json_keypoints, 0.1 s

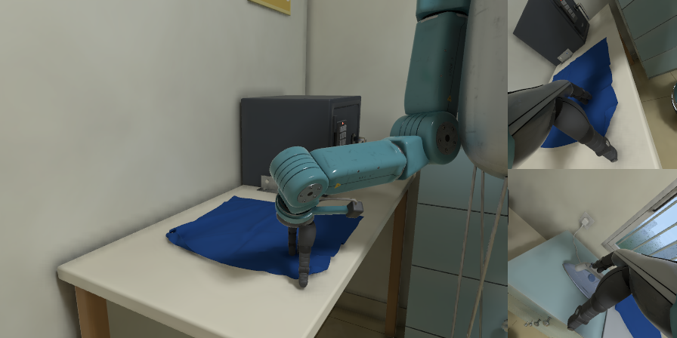R 403 76 1215, 0 0 -100, 100 0 0, 96, tips 15 -12 123, 21 106 124, 4 106 125. L -181 420 766, 1 0 -100, -88 -48 -1, 96, tips 15 13 123, 21 -106 124, 4 -105 126. Camera -757 176 1091, 84 50 -23, 51 -86 -1
{"right": {"points": [403.0, 76.2, 1334.7, 344.7, 76.1, 1214.8, 460.7, 76.2, 1214.6], "thumb": [15.0, -12.0, 123.1], "index": [21.2, 105.6, 124.3], "middle": [4.0, 106.3, 125.3]}, "left": {"points": [-182.3, 420.0, 885.9, -232.1, 392.0, 765.5, -130.5, 447.9, 766.3], "thumb": [15.0, 12.6, 122.9], "index": [21.1, -106.3, 124.0], "middle": [4.4, -104.8, 125.8]}}

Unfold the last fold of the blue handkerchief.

{"right": {"points": [403.0, 76.1, 1334.8, 344.7, 76.1, 1215.0, 460.7, 76.1, 1214.7]}, "left": {"points": [-180.5, 421.2, 897.1, -231.9, 392.1, 777.7, -130.2, 447.8, 776.6], "thumb": [15.1, 11.9, 122.9], "index": [21.0, -106.3, 124.1], "middle": [4.4, -104.9, 125.2]}}
